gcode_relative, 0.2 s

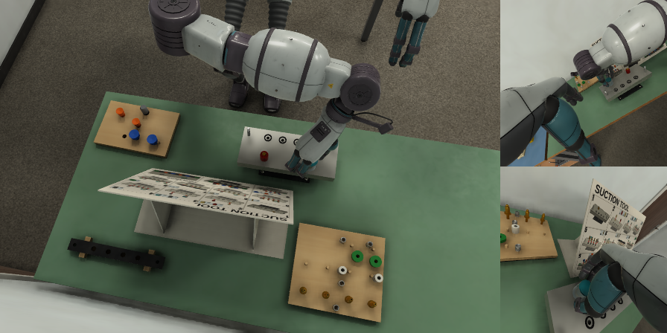R 749 299 902, 0 0 -100, 72 -70 0, 44, tips 22 25 153, 33 89 154, 9 90 154. L 481 444 1109, 0 0 -100, -100 0 0, 119, tips 21 14 152, 30 -130 154, 6 -130 154. Base. Camera 1112 233 1772, -35 -10 -93, -19 98 -3

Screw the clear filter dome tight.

T1 G91 G1 X0.1 Y-1.6 Z0.3 A0.0 B-0.1 C2.0 S42.0
